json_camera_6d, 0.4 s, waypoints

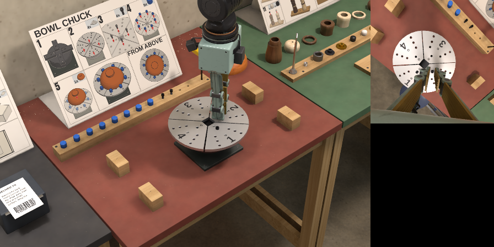R 93 -39 1681, 3 76 65, 31 -63 71, 16. Camera 1192, -3 -76 -65
{"arm": {"position": [0.093, -0.039, 1.681], "rotation": [-0.949, -0.184, 0.256, 0.314, -0.627, 0.713], "gripper": 0.016}}

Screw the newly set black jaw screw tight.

{"arm": {"position": [0.093, -0.039, 1.681], "rotation": [-0.987, 0.125, -0.099, -0.157, -0.643, 0.750], "gripper": 0.016}}
